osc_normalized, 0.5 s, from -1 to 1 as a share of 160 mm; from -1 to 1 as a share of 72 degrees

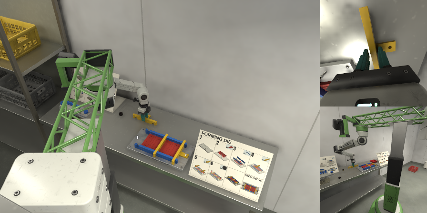R 700 -184 32, 0 0 -100, 89 -46 0, 28. Base. Camera -844 -316 1475, 76 1 -65, 0 -100 -1

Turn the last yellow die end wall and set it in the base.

[0.002, 0.003, -0.003, -0.002, -0.006, -0.001, 1.00, 0.000, 0.000, 0.000]
